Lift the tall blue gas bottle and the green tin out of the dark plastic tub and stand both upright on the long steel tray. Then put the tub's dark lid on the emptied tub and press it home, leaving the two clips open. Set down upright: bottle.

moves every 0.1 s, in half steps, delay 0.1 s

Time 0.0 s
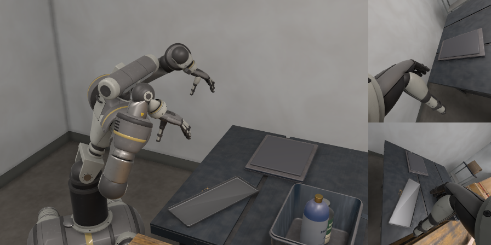C527 R490679581500600500595500532081t513490603i518589604m503589605r489590602l476588586e442704548 L520689703500600500405500468081t513510603i518411604m503410605r489410602l476412586e481677766

hold
Rt500499500i500502500
Rt500493497i500508496m500505498r500502499
Rt498486492i500515491m500512493r500508496l500504497
Rt499482488i500518487m500516489r500515490l499508494
Rt498485489i500515489m500516489r500516489l498515487
Rt500491492i500511490m500511491l498516485
Rt501496496i500505495m500506495r500508494l498511488
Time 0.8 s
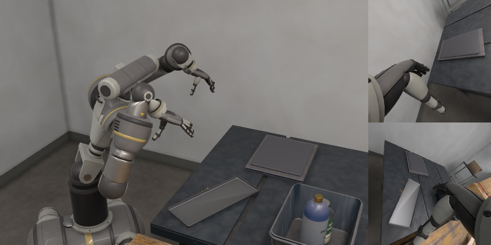C527 R490679581500600500595500532081t511472593i518605594m503605596r489603594l476594581e442704548 L520689703500600500405500468081t513510603i518411604m503410605r489410602l476412586e481677766

hold
Ri500498501m500500501r500500499l500500499
R512506489504506498500t501503503i500495504m500496503r500494504l501496504 L503496514500502500500e486490516
R531514473511516495500t500505504m500495504r500495504l502495506 L506492539500506500500e464476540
R552522456519528488500i500495504m500494504r500496504l501496504 L508484568499508498500e440468564
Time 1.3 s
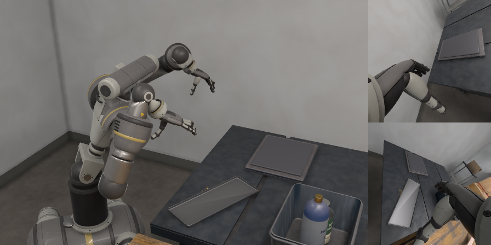C527 R491679581500600501595499531081t512469590i518609591m503610592r489608590l475602574e441704548 L520689704500600500405500468081t513510603i518411604m503410605r489410602l476412586e480676767

R570528440525538483500t500503503i500495504m500495504r500496503 L512480590499510498500e424472576
R581534430529542481500t500502502i500495504m500495504r500496503 L514476603498514496500e427492573
R585536428531544482500t500502502 L515478605498514496500e437516566
R587538429531546482500t500503502 L510478603499514498500e444526558
R585538428529546481500t500504502i500497502m500498501 L499476599501514497500e444520549
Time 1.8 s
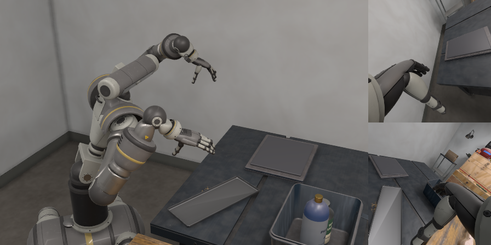C527 R510687566517596522599483496081t513475595i518601597m503602598r489602595l476598578e433711549 L523683727502600499402502478081t513510603i518411604m503410605r489410602l476412586e463673785

R583534429529546481500t500514506i500491503m500495501 L481478590500518496500e436524550
R586532432529544481500t500501501i500499500m500499500 L460478581497528495500e427528551
R590528434533542481500i500503499m500501500 L440480571497534495500e419530548
R591520436537540479500 L423480561499538494500e411530545
R591514436539536480500 L411480554498540492500e410534539
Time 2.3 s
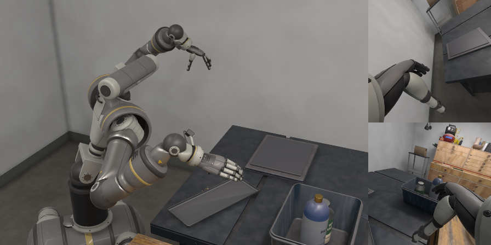C527 R534695548543583536584477452081t513481598i518598598m503599599r489601595l476598578e434715550 L516677750506600497400506500081t513510603i518411604m503410605r489410602l476412586e444680798

R594510439542534481500 L408482553498540492500
R595506440542534481500 L407482556499540494500
R594506439542532481500 L407480556497540495500
R593508435536538482500 L407480556497540495500
R592510433527546486500 L409482555497540495500
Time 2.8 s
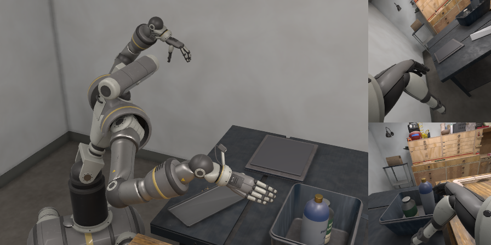C527 R560698531568558545561489422081t513478597i518601598m503600599r489601595l476598578e448713549 L491672765511599492408513536081t513510603i518411604m503410605r489410602l476412586e419688806

R578508438517546489500 L407482556497542495500
R562506446510540493500 L407480556499542494500
R544506459507530496500 L417482549499536494500
R530504476504520498500 L433486541498530496500
R518502486502512499500 L452492529499522498500
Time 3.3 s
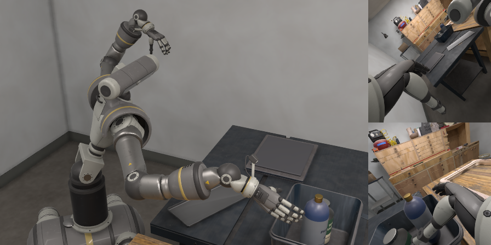C527 R579700516585546526530499405081t513478597i518601598m503600599r489601595l476598578e463706550 L467667778514598486428520567081t513510603i518411604m503410605r489410602l476412586e401692806

R510500493502506499500 L471494517499514498500
L485496510
L494498505501502502500
hold
L500500500
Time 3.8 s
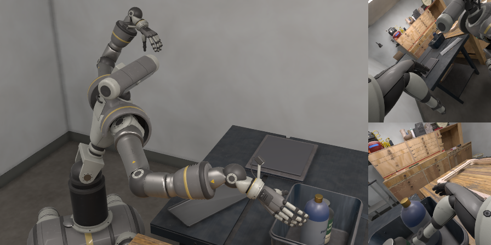C527 R581700514587545522524500403081t513478597i518601598m503600599r489601595l476598578e466704550 L459665783514598484437521575081t513510603i518411604m503410605r489410602l476412586e398692805

hold
hold
R503502501i500498501
R513512503t500504502i500495502m500496502r500496503l500497503
R527524504t500506503i500494503m500498501l500496503
R539534507t500519506i500489504m500495501
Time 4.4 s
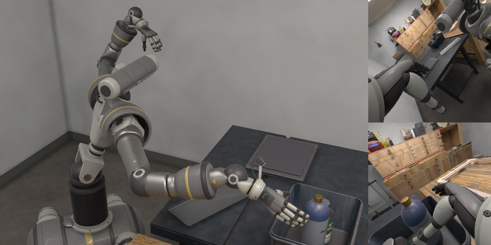C527 R583702514586545522524500403081t513479598i518597599m503599600r489600597l476597579e467704551 L459665783513598484437521574081t513510603i518411604m503410605r489410602l476412586e398692805

R547538510t500501501i500499501m500498502r500498501l500499501
R547538510t500505502i500498501m500498501
R545536509t501518504i500490503m500494502
R537526506t500496498i500503499m500501500
R528516506i500505498m500502500
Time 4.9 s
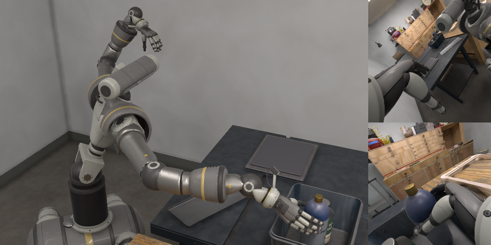C527 R595711516586545522524500403081t513496604i518588603m503593602r490597598l476595581e476700554 L459665783513598484437521574081t513510603i518411604m503410605r489410602l476412586e398692805

R515508503l500499500
Rm500501500
hold
hold
Rt500503502i500497502m500496502r500496502l500496503
Rt500507504i500493504m500493504r500493504l500493505
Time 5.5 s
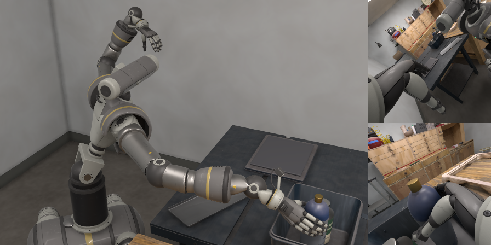C527 R598713517587545522524500403081t513483599i518596600m503597602r490597598l476594581e480698555 L459665783513598484437521574081t513510603i518411604m503410605r489410602l476412586e398692805

Rt500510504i500491504m500490503r500490503l500492506
Rt500511503i500489503m500489502r500489502l500492505
Rt500511502i500489502m500488501r500489501l501494504
Rt500506501i500491501m500489500r500489500l501495503
Ri500491500m500489500r500489500
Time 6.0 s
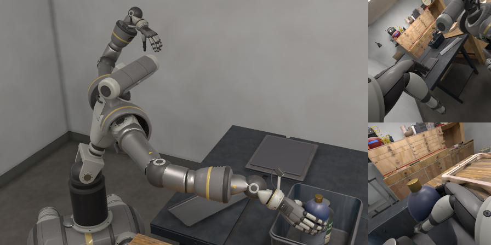C527 R598713517587545522524500403075t513495604i518583605m503583605r490583602l476583588e480698555 L459665783513598484437521574081t513510603i518411604m503410605r489410602l476412586e398692805

Rt500498500i500497501m500499500r500496500l500496502
Rt501521501i500489501m500496500r500498500l500497501
Rt502543497i499481500m500493499r500496500
Rt503547494i499476499m500489499r500495500
Rt502547494i499471497m500482498r500493500l500499500
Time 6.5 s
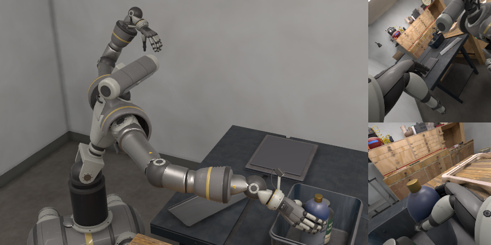C527 R598713517587545522524500403068t513498605i517578606m503579605r489578602l477578591e480698555 L459665783513598484437521574081t513510603i518411604m503410605r489410602l476412586e398692805

Rt503551494i500470496l500496501
Rt503551493l500494501
hold
R500488500
R500468500
R501442502
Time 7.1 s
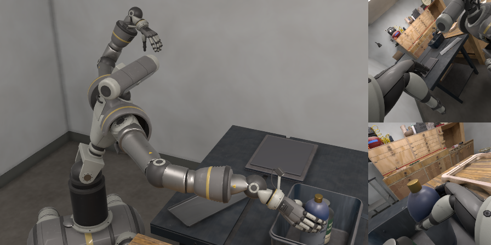C527 R598712517586546521524500403067t512498605i517578605m503578605r489578602l477572591e480698555 L459665783513598484437521574081t513510603i518411604m503410605r489410602l476412586e398692805

R500418504499500498500l500497501
R497404504
R496404502
R498402501
R498402501
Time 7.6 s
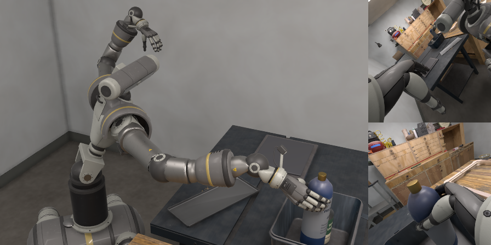C527 R598691517586545521524500403067t511498605i517578605m503578606r489578602l477571592e482694557 L459665783513598484437521575081t513510603i518411604m503410605r489410602l476412586e398692805

R499410503t506550493l500499500
R499426503
R498446501e521480514 Le499500498
R498464501
R498480501
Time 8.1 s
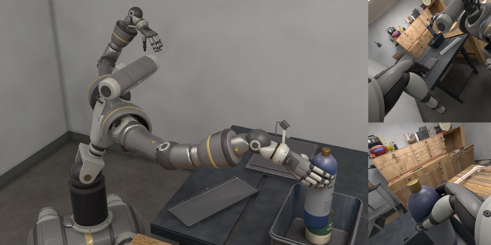C527 R598672517587545522524500403067t512498605i517578605m503578606r489577602l477571592e488685561 L459665783513598484437521574081t513510603i518411604m503410605r489410602l476412586e398692805

hold
R496490502
R498494501
hold
hold
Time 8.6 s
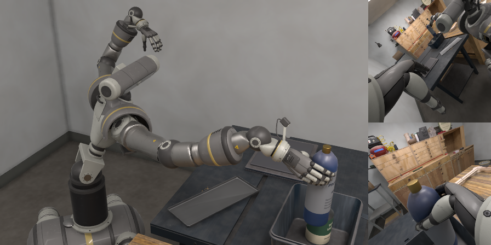C527 R598670517587545521524500403067t512498605i517578605m503578606r489577602l477571592e489684562 L459665783513598484437521574081t513510603i518411604m503410605r489410602l476412586e398692805

hold
hold
hold
R496496502
R495494503
hold
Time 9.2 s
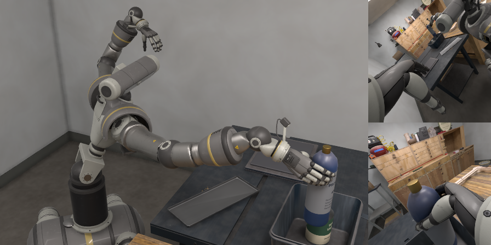C527 R598671517587545521524500403067t512498605i517578605m503578606r489577602l477571592e489684562 L459665783513598484437521574081t513510603i518411604m503410605r489410602l476412586e398692805

hold
hold
R479496515500494500500
R455498530500486500500
R430498542500480500500
R415500554500476500500
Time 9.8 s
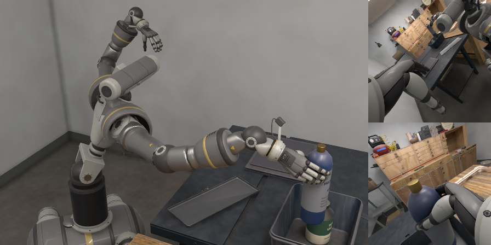C527 R594671520585545525528500404067t512498605i517578605m503578606r489577602l476571592e484688558 L459665783513598484437521574081t513510603i518411604m503410605r489410602l476412586e398692805

R413502562500472500500t505550494r501493501l499498500e430566468
R413504562500472500500e435562477
R413508562500472500500e440556483
R416516565500472500500r501494500l500501500e441556490
R420522568500472500500
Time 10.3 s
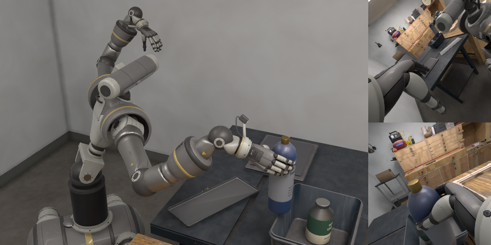C527 R569674537576545546552500414067t512498605i517578605m503578606r489577603l475570592e463708550 L459665783513598484437521574081t513510603i518411604m503410605r489410602l476412586e398692805

R420524568500472500500
R422528567500472500500l501498500
R424530568501472502500
R424530568501472502500
R424528568500472500500l501500500e453550513
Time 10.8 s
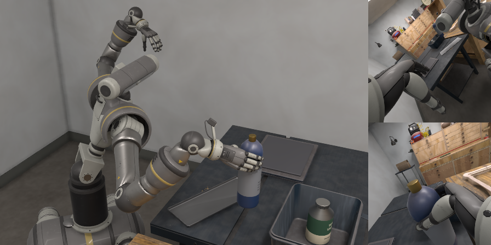C527 R550681554565545561569500428067t512498605i517578605m503578606r489577602l476570592e452721551 L459665783513598484437521575081t513510603i518411604m503410605r489410602l476412586e397692805

R424530568500472500500e454544515
R424532568500474500500e455544518
R424530568500474500500
R426530567501472502500t504549494l499499500
R432532564501472502500
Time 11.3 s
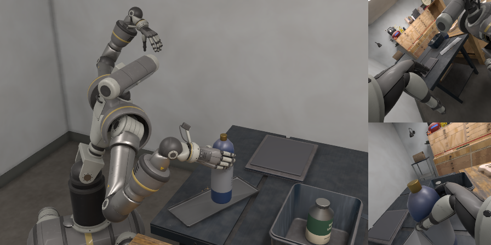C527 R530690572549545575584499446067t512498605i517578605m503578606r489577602l477571592e440734555 L459665783513598484437521574081t513510603i518411604m503410605r489410602l476412586e397692805

R437536557500474500500
R448542547500480500500l499501500
R460548536500486500500
R478554518
R491556505l502499500
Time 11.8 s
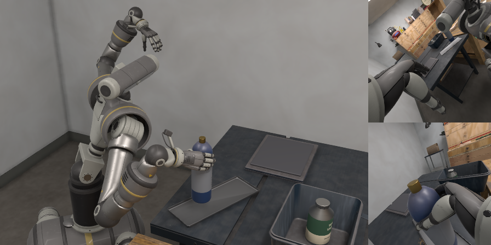C527 R514702587533545583593499463067t512498605i517578605m503578606r489577602l475571592e431746564 L459665783513598484437521574081t513510603i518411604m503410605r489410602l476412586e398692805

R497546499
R498530501
R498512501
hold
R500500500501500502500t505549494l499499501
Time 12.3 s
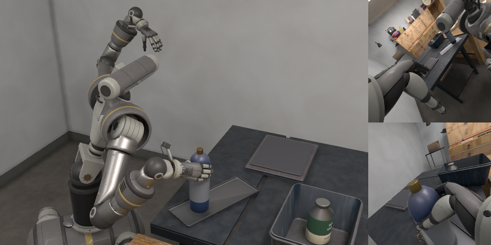C527 R513712588533545583593499464067t512498605i517578605m503578606r489578602l477571591e426753570 L459665783513598484437521574081t513510603i518411604m503410605r489410602l476412586e397692805

R500500500
R500502500t503537498i499477498m501486498r501495500
Rt501513502i500492501m500495500r500498500l500500499
R499502503t499500500i500501500m499500500r500501500l501501499
Rt499500500m499501500
R501500502t499500500m500501500r500501500l501502500
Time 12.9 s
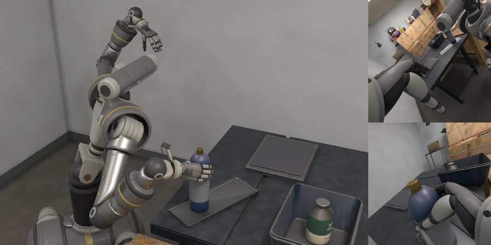C527 R513712587532545583593499464071t512496605i518580605m503580606r490579602l477571591e426753570 L459665783513598484437521574081t513510603i518411604m503410605r489410602l476412586e397692805

Ri499500500r500501500l500502500
R498494496t500499500i500502500m500502500r500503500l500503500
R490478476t500494498i500508499m500509500r500509500l500507498
R481460454t501488495i500514497m500514498r500513498l500511496
R478446444t501486493i500513495m500514496r500514496l500514494
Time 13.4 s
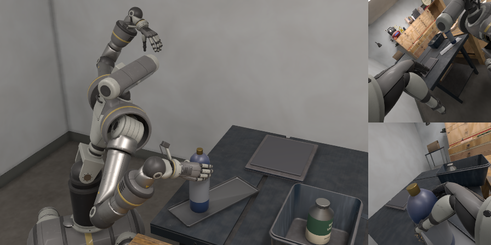C527 R512709584532545583593500464081t512492604i517585605m503586606r489585602l477577590e426752569 L459665783513598484437521574081t513510603i518411604m503410605r489410602l476412586e397692805

R480436447t501487493i500511494m500511494r500512495l500514492
R484422459t499492495i500508495m501507495r500509495l499514490
R486410469t500496497
R491410478t500500499r500503498
R495422487t501501500m500501499
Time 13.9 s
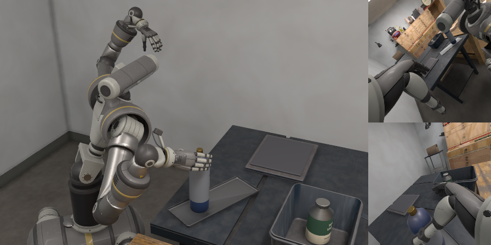C527 R507689572532545583593500464081t512477596i517600598m504600599r489600596l476597579e432740559 L459665783513598484437521574081t513510603i518411604m503410605r489410602l476412586e397692805

R499446494t500501501
R498466496
R499484498
hold
R500500500
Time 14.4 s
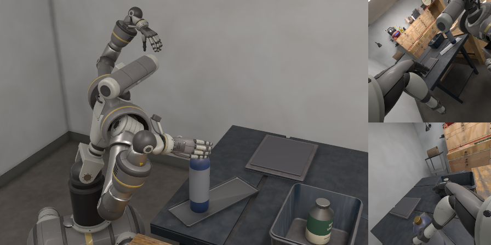C527 R507678571532545583593500464081t512478597i517601598m504601598r489601596l476598578e437730554 L459665783513598484437521574081t513510603i518411604m503410605r489410602l476412586e397692805

hold
hold
hold
hold
R501502497
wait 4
R508500498497500499500
R520498495494502496500
R535498489491504491500
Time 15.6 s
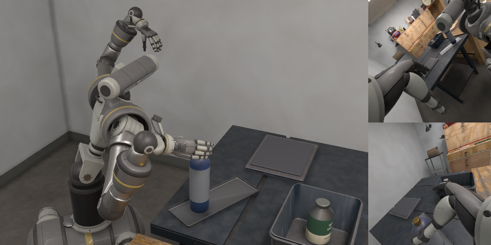C527 R508679570532546583593499464081t512478597i517601598m504601598r489601596l476598578e438730554 L459665783513598484437521574081t513510603i518411604m503410605r489410602l476412586e397692805

R547500483486506489500
R561502478480506488500
R574502474475508486500
R586502470469510482500
R596504467459512481500e539482494
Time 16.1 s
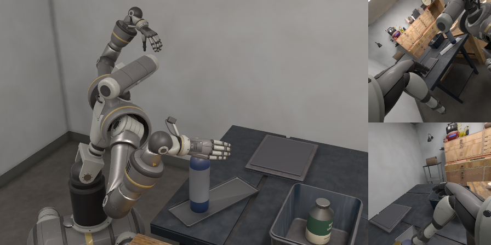C527 R524679564543555571590481460081t512478597i517601598m504601598r489601596l476598578e443727552 L459665783513598484437521574081t513510603i518411604m503410605r489410602l476412586e397692805

R604506463450514481500e546478494
R611506462441514481500e549476495
R612506459430514482500e549468495
R615506457419516483500e550466497
R616498459409514484500e551462499
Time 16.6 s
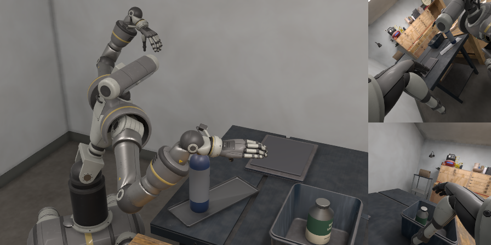C527 R554681553560574529580447471081t513478597i517601598m504601598r489601596l476598578e455721551 L459665783513598484437521574081t513510603i518411604m503410605r489410602l476412586e398692805

R610494460399514486500e552456501
R605486465387512490500e549458504
R597474471375510492500e550452506
R591462481365508495500e547450510
R585456495358506498500e544448511
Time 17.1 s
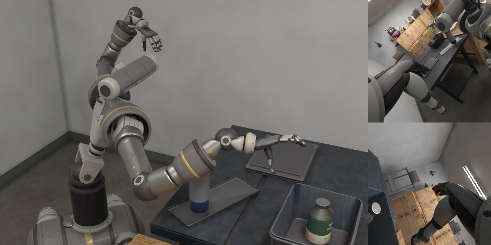C527 R585676541567547443572441537081t513478597i517601598m504601598r489601596l476598578e471706552 L459665783513598484437521574081t513510603i518411604m503410605r489410602l476412586e398692805

R574446509352506501500
R567446526347504504500
R562450543344500507500
R555462555344498510500e531444516
R548476563342496511500e526442520 Le501500502
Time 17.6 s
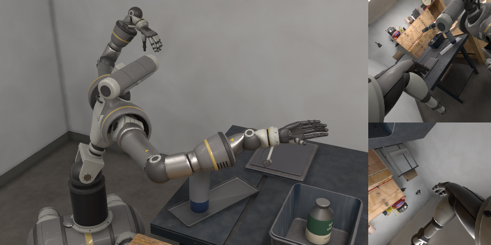C527 R602661547567460437573519566081t513478597i517601598m504601598r489601596l476598578e479694555 L459665783513598484437521574081t513510603i518411604m503410605r489410602l476412586e398692805

R539490563344494514500
R534514554347494517500
R528530542353492521500
R514540522360492524500
R504546503366490528500
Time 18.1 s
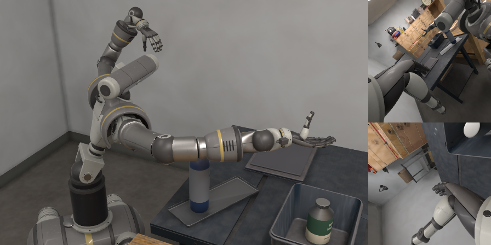C527 R611662565576442529563577489081t513478597i517601598m504601598r489601596l476598578e485679561 L459665783513598484437521574081t513510603i518411604m503410605r489410602l476412586e398692805

R495552482377490531500
R488550463387490533500
R479542450398492534500
R472532440412494534500
R468522438422496533500
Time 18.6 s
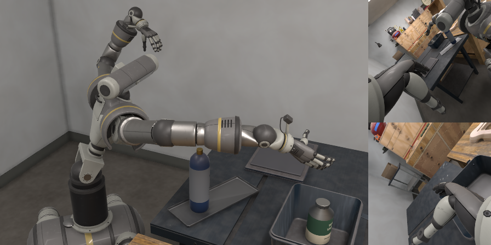C527 R608677557577520561549542424081t513478597i517601598m504601598r489601596l476598578e485666566 L459665783513598484437521574081t513510603i518411604m503410605r489410602l476412586e398692805

R467516438433498532500
R467508443446500527500
R471502452458500523500
R477500463471500517500
R486500476481500512500
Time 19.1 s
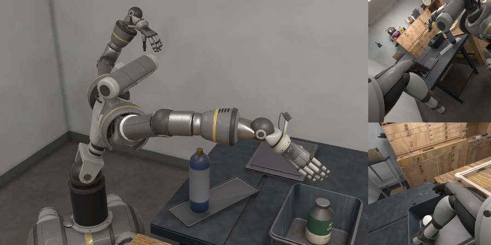C527 R598682541564567538544508411081t513478597i517601598m504601598r489601596l476598578e485659570 L459665783513598484437521574081t513510603i518411604m503410605r489410602l476412586e398692805

R493500490491502505500
R499498498
R500498500500500500500
R500500500
hold
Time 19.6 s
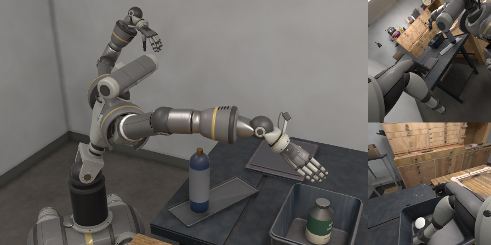C527 R597681539563570534544505410081t513478597i517601598m504601598r489601596l476598578e484658570 L459665783513598484437521574081t513510603i518411604m503410605r489410602l476412586e398692805

R505510502498504501500
R514526506497512504500
R526544511496520506500
R535560516495526507500
R539570516495530507500
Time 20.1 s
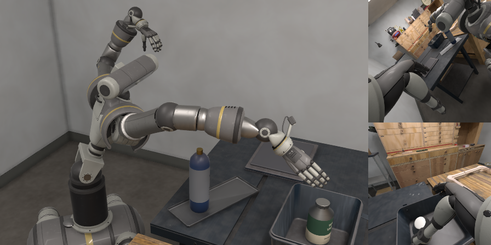C527 R602690541564573524531504405081t513478597i517601598m504601598r489601596l476598578e491655577 L459665783513598484437521574081t513510603i518411604m503410605r489410602l476412586e398692805

R541572515496534509500
R540564513496532509500
R533554512495524507500
R522540509496518504500
R514524506497512504500
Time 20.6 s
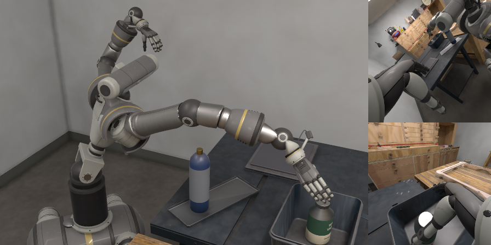C527 R611706543563578506508501400081t513478597i517601598m504601598r489601596l476598578e506660590 L459665783513598484437521574081t513510603i518411604m503410605r489410602l476412586e398692805

R508512503
R503506501500502500500
R500504500500502500500
hold
hold
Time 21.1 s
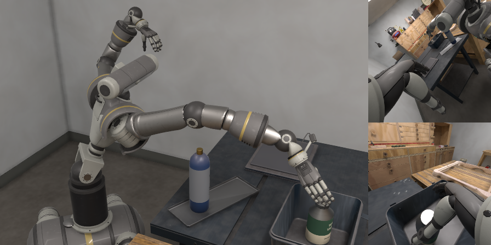C527 R612708544562578502503500400081t513478597i517601598m504601598r489601596l476598578e510664594 L459665783513598484437521574081t513510603i518411604m503410605r489410602l476412586e398692805

hold
hold
R500518500t500502501i500498501r500497502l500498502
R500540500t500508504i500494503m500498501
R499564498t500501501i500497502m500499501r500498501l500499501
R502574499t500504502i500497502m500498501l500499501
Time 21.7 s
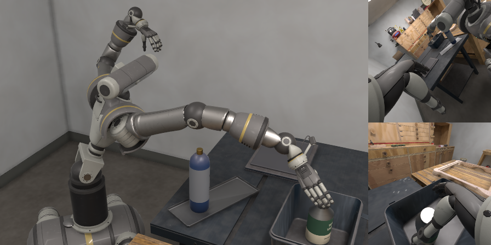C527 R612712544562578502503500400081t512480598i517599599m504601599r489599597l476597579e511665594 L459665783513598484437521574081t513510603i518411604m503410605r489410602l476412586e398692805

R500574500t501516505i500491503m500495502
R500568500t500501500i500499500m500499500
R500554500t500495498i500503498m500500501
R500538500t500490496
R500520500
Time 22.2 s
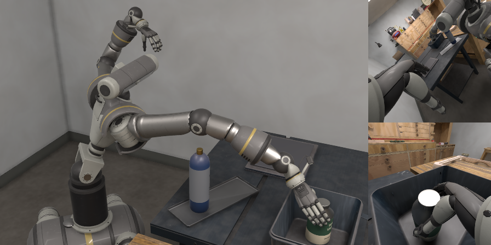C527 R613730544562578502503500400081t513486601i517594600m504598600r489599597l476596580e515672595 L459665783513598484437521574081t513510603i518411604m503410605r489410602l476412586e398692805

hold
hold
hold
Rt500503502i500498502m500495503r500497502l500497502
Rt500506504i500495504m500492504r500493504l500494505
Rt500510505i500491505m500489504r500490505l500492506
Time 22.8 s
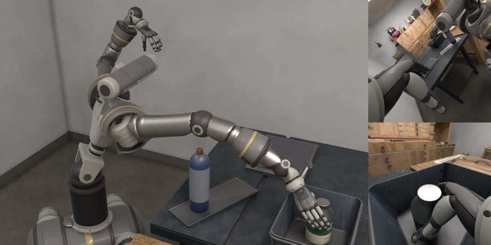C527 R613733544562578502503500400081t513481599i517598599m504598601r489598597l476595580e515674595 L459665783513598484437521574081t513510603i518411604m503410605r489410602l476412586e398692805

Rt500510504i500489505m500489502r500489504l500491506
Rt500511503i500489503m500489501r500489502l501491505
Rt500506501i500498500m500489500r500490500l501491504
Rt500497499i500502499m500494500r500490500l501492504
Rt500514503i500494502r500499500l499500500
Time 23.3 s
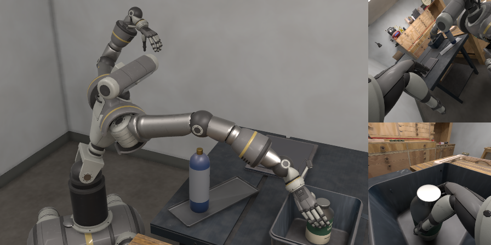C527 R613733544562578502503500400080t513492604i517587604m504583605r489582602l477582589e515674595 L459665783513598484437521574081t513510603i518411604m503410605r489410602l476412586e398692805

Rt501535502i500483504m500491501r500502500l500503499
Rt502553496i499473504m500487500r500504500
Rt502548495m500485499r500494501
R499490498t502549494i499468502m500477497r501490501l500498501
R499470498i499466502m500476497r500493501l500495502
